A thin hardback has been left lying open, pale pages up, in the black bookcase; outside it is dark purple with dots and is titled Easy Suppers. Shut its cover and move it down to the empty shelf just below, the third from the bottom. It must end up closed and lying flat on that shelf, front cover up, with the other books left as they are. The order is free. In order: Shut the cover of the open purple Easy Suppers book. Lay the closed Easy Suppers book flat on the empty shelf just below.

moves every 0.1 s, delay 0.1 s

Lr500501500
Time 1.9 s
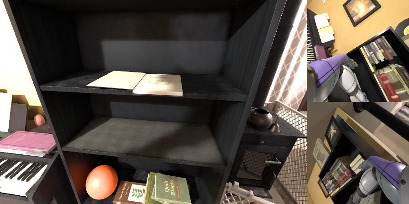C525 R564471301404500528526463589096t515488623i521606624m504606625r487607622e604557268 L436465288574505567567478429096t515512623i521394624m504394625r487393622e376520232

L498501504502499500500t500494501i500506501m500506500r500506500
L494502510504498501500t500489501i500511501m500512500r500512500
L489505519507496502500t500488501i500512501m500512500r500512500
L485508527511494503500t500487500i500512500m500512500r500512500
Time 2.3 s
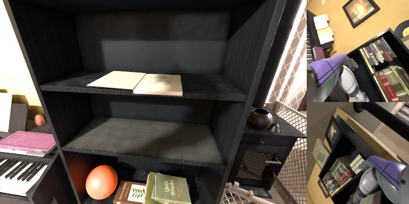C525 R564471301404500528526463589096t515488623i521606624m504606625r487607622e604557268 L435466291572503569568482429085t515503624i521404626m504403625r487403622e376522234

L483510533514493503500t500488500i500511500m500512500r500512500
L481512537515492503500t500493500i500504500m500507500r500506500
L482515540515491502500t500489500i500505500m500503500r500505500
L484517541516490502500t500498500i500502500m500502500
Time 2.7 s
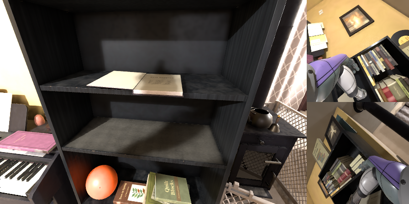C525 R564471301404500528526463589096t515488623i521606624m504606625r487607622e604557268 L427470305565492575576499435061t515491624i521414626m504415625r488415622e375535246

L486520542515489502500t500498500i500504500m500504500r500503500
L488524543515489502500t500489499i500506500m500505500
L493528541514488501500t501476496i500513499m500507499
L498532540512488500500t500503500i500499500m500500499
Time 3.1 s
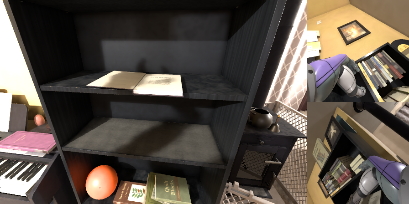C525 R564471301404500528526463589096t515488623i521606624m504606625r487607622e604556268 L421478323554476581584514448045t515481624i521421626m504419625r488418622e382557260

L506537538510488500500i500495500m500498500
L513540534507488500500e526538512
L520541526504489499500e527533513
L526542521501490499500e531531515
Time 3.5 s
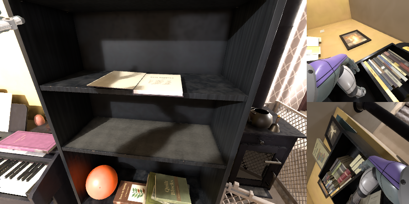C525 R564471301404500528526463589096t515488623i521606624m504606625r487607622e604557268 L424493338540466585592520465053t515487624i521419625m504419625r488418622e391575265

L530540514498491499500e533528515
L533538510496492499500e534524514
L535538506494493498500e534522513
L537538503492494498500
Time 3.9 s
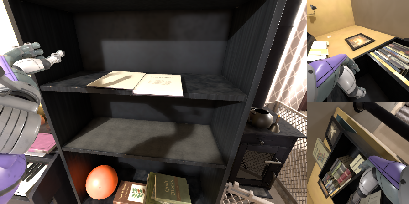C525 R564471301404500528526463589096t515488623i521606624m504606625r487607622e604557268 L437510344528468591596517476054t515488624i521419625m504419625r488418622e405588271

L538536500491495499500
L539535498490495500500e538517509
L539533496489496500500e537514508
L540532494489497499500e539513506
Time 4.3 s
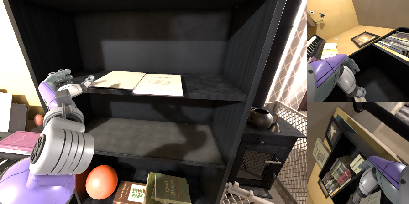C525 R564471301404500528526463589096t515488623i521606624m504606625r487607622e604557268 L452526344520480596598513482054t515488624i521419625m504419625r488418622e421596275

L539531493489497499500e539512504
L535527493490497500500e535510502
L528522494491498500500e532510498
L520516496493499500500e531511493
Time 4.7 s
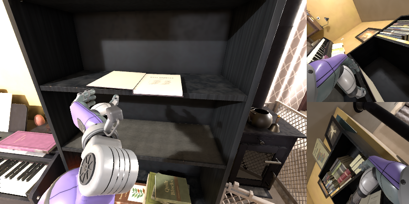C525 R564471301404500528526463589096t515488623i521606624m504606625r487607622e604557268 L468539341516495599598510485054t515488624i521419625m504419625r488418622e437601277

L512509498496500500500e522509492
hold
hold
hold
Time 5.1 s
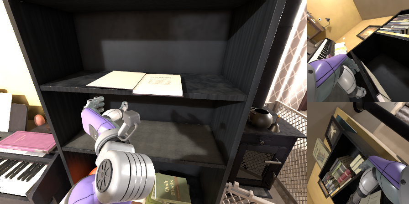C525 R564471301404500528526463589096t515488623i521606624m504606625r487607622e604557268 L472542340515500599598509485054t515488624i521419625m504419625r488418622e446604274

L500500501500501500500
L499500504499506500500
L497499507499511500500
L496498509499516500500
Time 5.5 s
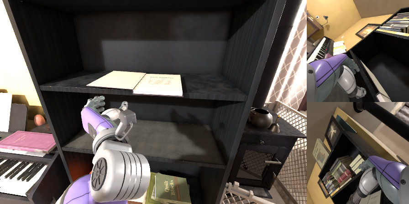C525 R564471301404500528526463589096t515488623i521606624m504606625r487607622e604557268 L472542341521501598597509479054t515488624i521419625m504419625r488418622e444604274

L496498511498518500500
L496498512498519500500e465493496
L497497512498519501500
L496492511498519501500
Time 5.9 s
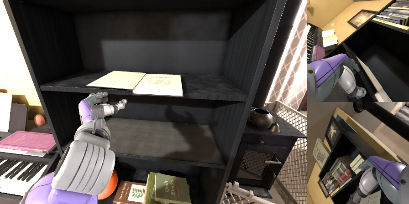C525 R564471301404500528526463589096t515488623i521606624m504606625r487607622e604557268 L472541345545503589589508455054t515488624i521419625m504419625r488418622e433603272

L496485510499517500500
L498475506499511500500e483480516
L502466503500505500500e498476528
L510461504500500501500e513473538
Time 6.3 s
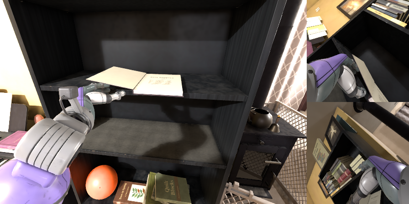C525 R564471301404500528526463589096t515488623i521606624m504606625r487607622e604557268 L471534348562505578578508438054t515488624i521419625m504419625r488418622e422597275

L518461508501498503500
L525464512502496508500
L530471514503494511500
L531478509503494515500
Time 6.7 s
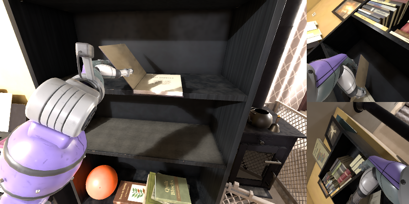C525 R564471301404500528526463589096t515488623i521606624m504606625r487607622e604557268 L479519352559507581580514441054t515488624i521419625m504419625r488418622e430585291

L529485502504495517500e514475519
L526491497504497518500
L524496496504497519500
L524500495504498519500
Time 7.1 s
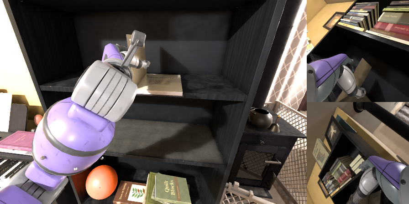C525 R564471301404500528526463589096t515488623i521606624m504606625r487607622e604557268 L491513353550516585577537448054t515488624i521419625m504419625r488418622e438575299

L524504495504498519500
L523507495504499518500e502493504
L523511494504499518500e501494503
L523514494504499518500e502496502
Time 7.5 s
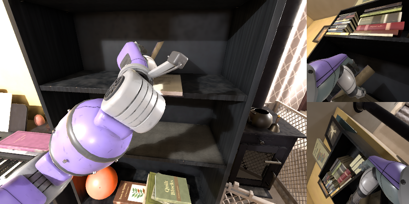C525 R564471301404500528526463589096t515488623i521606624m504606625r487607622e604557268 L500516351542523588565560453054t515488624i521419625m504419625r488418622e440570302

L524516493504499518500e503498501
L523518492505499518500e503499501
L521517490505499518500
L514513488506498517500
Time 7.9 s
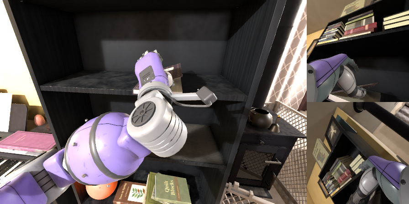C525 R564471301404500528526463589096t515488623i521606624m504606625r487607622e604556268 L510523348533527591548578460054t515488624i521419625m504419625r488418622e442569303

L507506486508497514500
L503505485510497513500
L502505487512496512500
L500508489514496511500e490499498
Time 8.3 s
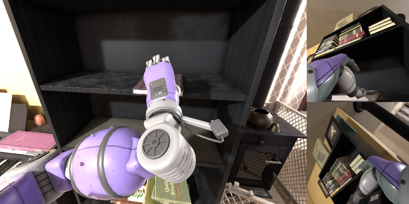C525 R564471301404500528526463589096t515488623i521606624m504606625r487607622e604556268 L512526342523521595531591472054t515488624i521419625m504419625r488418622e441569303

L497510490515496510500e485500497
L489513493516497510500
L481516496515498510500
L473518497515498510500
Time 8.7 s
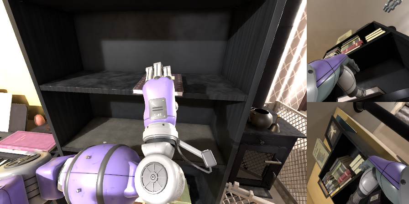C525 R564471301404500528526463589096t515488623i521606624m504606625r487607622e604556268 L509529339516502599518598495054t515488624i521419625m504419625r488418622e434570301

L470519498514499510500e455497482
L474516500512499509500
L480512501509499507500
L490507501505500504500
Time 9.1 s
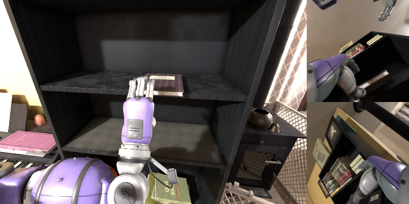C525 R564471301404500528526463589096t515488623i521606624m504606625r487607622e604557268 L498536338515485598504599514054t515488624i521419625m504419625r488418622e417569294

hold
L500500500
hold
L500500501t500496500i500503500m500503500r500503500
L501500508t500494500i500505500m500505500r500505500
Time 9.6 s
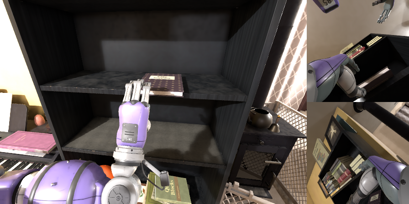C525 R564471301404500528526463589096t515488623i521606624m504606625r487607622e604557268 L496537338516483597502598517054t515488624i521419625m504419625r488418622e413569292

L502500515t500494500i500505500m500505500r500505500
L503500520500499499500t500495500i500505500m500505500r500505500
L503500522t500496500i500505500m500505500r500505500e507496506
L503500521t500496500i500505500m500505500r500505500
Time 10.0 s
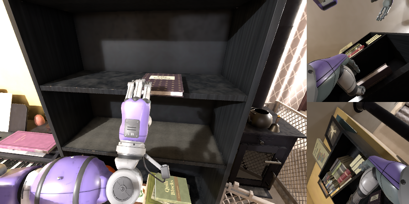C525 R564471301404500528526463589096t515488623i521606624m504606625r487607622e604557268 L497537343515482597503598517042t515482624i521424625m504425625r488424622e415569293

L502500517499500500500t500496500i500505500m500505500r500505500
L501501509t500496500i500505500m500505500r500505500
Lt500496500i500505500m500505500r500505500
Lt500496500i500505500m500505500r500505500
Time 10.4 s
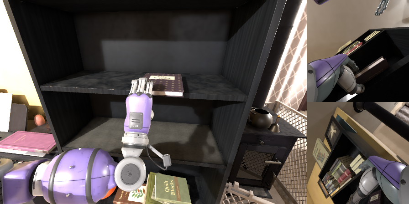C525 R564471301404500528526463589096t515488623i521606624m504606625r487607622e604557268 L498537350514483598503599517031t515477624i521431626m504431625r488430622e417568295

Lt500495500i500506500m500505500r500505500
Lt500495500i500506500m500505500r500505500
Lt500495500i500506500m500505500r500505500
Lt500495500i500506500m500505500r500505500
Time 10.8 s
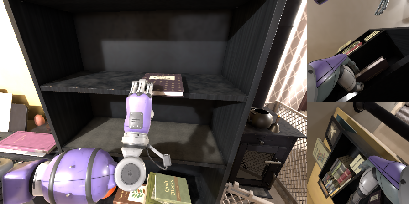C525 R564471301404500528526463589096t515488623i521606624m504606625r487607622e604557268 L498537350514483598503599517018t515471625i521438626m504438625r488437622e417568295

Lt500495500i500501500m500501500r500505500
Lt501486496i500508497m500503498r500503499
Lt503472488i499516493m500507496r500505498
Lt504462480i499523489m501511494r501507497
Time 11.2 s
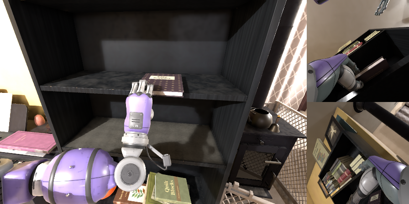C525 R564471301404500528526463589096t515488623i521606624m504606625r487607622e604557268 L498537350514483598503599517013t516468625i521441626m504440625r487440622e417568295

Lt504464482
Lt505464482i501524490m501512495
hold
Li504524490
L500500500
hold
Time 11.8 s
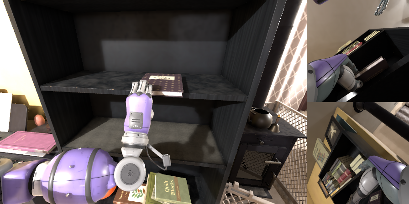C525 R564471301404500528526463589096t515488623i521606624m504606625r487607622e604557268 L498537350515483598503599516011t515467624i518441626m505441625r488440622e417568295

hold
L499497494502500499500
L498494487505500499500
L497490480507500499500
L497489478508500498500
L497489480508500498500e498498500
